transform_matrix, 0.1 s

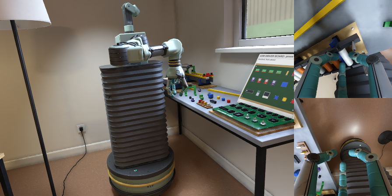R 147 -487 838, 1 7 -100, -79 62 3, 36, tips 0 -26 147, 23 13 147, -23 13 147. L 349 2 812, -5 14 -99, 3 -99 -14, 27, tips 0 25 147, 16 -11 144, -16 -11 145. Base. Camera -253 -1479 1093, 23 94 -24, 96 -26 -10
right matrix: -0.619 -0.785 0.013 0.147 -0.783 0.618 0.071 -0.487 -0.064 0.034 -0.997 0.838; gripper: 0.036; thumb: 0.000 -0.026 0.147; index: 0.023 0.013 0.147; middle: -0.023 0.013 0.147
left matrix: 0.998 0.029 -0.054 0.349 0.036 -0.990 0.138 0.002 -0.049 -0.140 -0.989 0.812; gripper: 0.027; thumb: 0.000 0.025 0.147; index: 0.016 -0.011 0.144; middle: -0.016 -0.011 0.145
base: 0.000 0.000 0.000

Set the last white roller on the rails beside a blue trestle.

right matrix: -0.588 -0.809 0.014 0.196 -0.807 0.588 0.065 -0.456 -0.061 0.027 -0.998 0.845; gripper: 0.035
left matrix: 0.997 -0.059 -0.052 0.362 -0.052 -0.990 0.129 0.003 -0.059 -0.126 -0.990 0.846; gripper: 0.030; thumb: 0.000 0.025 0.146; index: 0.018 -0.012 0.145; middle: -0.017 -0.012 0.145
